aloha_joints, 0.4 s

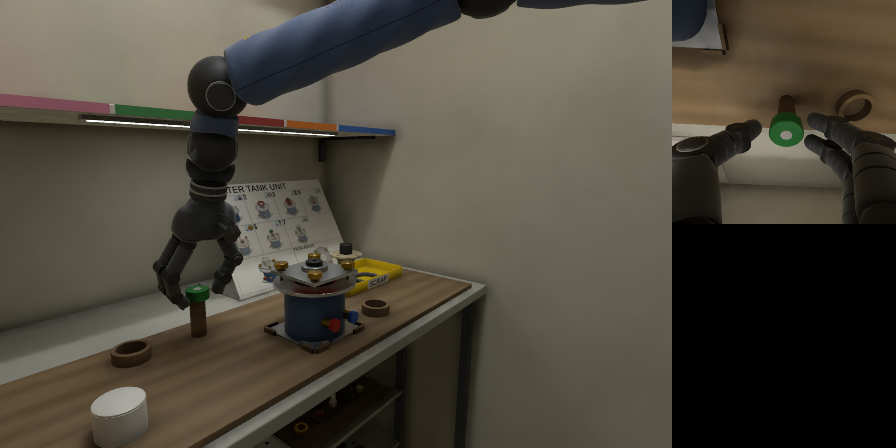R joints 103 10 -126 69 -55 10 63, 1018 -40 101, 26 0 -97, 0 100 0, 54, tips 0 -39 177, 15 37 178, -15 38 178. Torso joints 723. Base. Camera 369 310 344, 66 -73 -17, -74 -67 1
[1.798, 0.172, -2.205, 1.196, -0.955, 0.181, 1.099, 0.36, 0.000, -0.039, 0.177, 0.015, 0.037, 0.178, -0.015, 0.038, 0.178, 0.723, 0.000, 0.000, 0.000]

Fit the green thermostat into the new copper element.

[1.798, 0.172, -2.205, 1.196, -0.955, 0.181, 1.099, 0.28, 0.000, -0.032, 0.177, 0.015, 0.032, 0.178, -0.015, 0.031, 0.178, 0.723, 0.000, 0.000, 0.000]
